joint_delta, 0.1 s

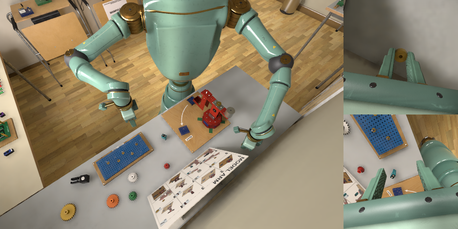R joints 76 56 -72 109 121 -118 -19, 445 -282 233, 0 0 -100, -94 -34 0, 59. L joints 81 33 -103 62 111 -78 105, 558 282 68, 0 0 -100, -80 60 0, 22. Torso joints 390. Base. Camera 821 -110 913, -49 2 -87, 7 100 -1

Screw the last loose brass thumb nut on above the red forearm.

R500501500501500500500500 L510507497524500493519479 B500500500
